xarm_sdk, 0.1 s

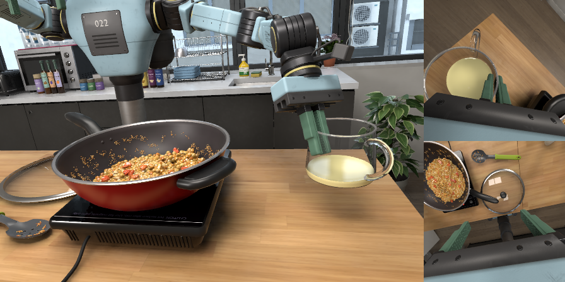R 421 27 433, 0 0 -100, 0 -100 0, 110. L 581 622 150, 47 20 -86, 52 -85 9, 7. Camera 1081 549 349, -92 -20 -34, -19 98 -8
right.set_servo_cartesian([421.1, 26.9, 433.2, 180.0, 0.0, 0.0])
right.set_gripper_position(850)
left.set_servo_cartesian([581.2, 622.2, 150.0, 174.3, -29.9, 34.0])
left.set_gripper_position(54)

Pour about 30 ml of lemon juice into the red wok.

right.set_servo_cartesian([420.8, 26.6, 433.3, 180.0, 0.0, 0.0])
left.set_servo_cartesian([582.0, 616.6, 168.0, 174.6, -30.0, 33.8])
left.set_gripper_position(0)
